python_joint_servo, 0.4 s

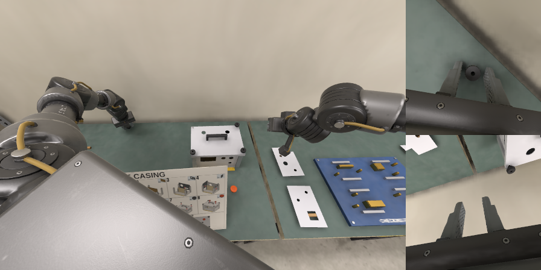R joints 99 13 -106 105 -55 -33 151, 607 -9 287, 60 29 -74, -43 91 0, 30. L joints 67 63 -119 51 -33 2 -28, 445 763 17, 16 30 -94, 88 -48 0, 37. Torso joints 893. Base. Camera 116 38 732, 54 31 -78, 49 -87 0
right.servo_j([1.721, 0.232, -1.852, 1.825, -0.958, -0.577, 2.627])
right.gripper.move(0.030)
left.servo_j([1.161, 1.103, -2.071, 0.889, -0.569, 0.032, -0.481])
left.gripper.move(0.037)
torso.move(0.893)
base.move(0.000, 0.000, 0.000)

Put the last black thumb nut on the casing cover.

left.servo_j([1.162, 1.102, -2.072, 0.891, -0.572, 0.026, -0.481])
left.gripper.move(0.000)
